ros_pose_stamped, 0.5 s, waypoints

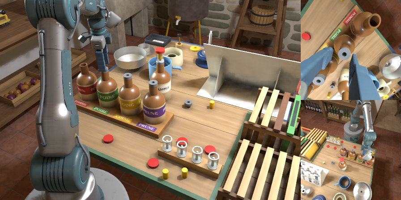R 621 12 234, 10 0 -99, 99 3 10, 48. Base. Camera -410 -293 829, 79 9 -61, 8 -100 -4
pose: {position: {x: 0.6213, y: 0.0123, z: 0.2338}, orientation: {x: 0.696, y: 0.716, z: 0.038, w: 0.036}}
gripper: {position: 0.0477}
base: {forward: 0.0000, left: 0.0000, turn_left: 0.000}

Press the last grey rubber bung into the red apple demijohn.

pose: {position: {x: 0.5982, y: -0.0822, z: 0.2650}, orientation: {x: 0.696, y: 0.716, z: 0.038, w: 0.036}}
base: {forward: 0.0000, left: -0.0003, turn_left: 0.000}
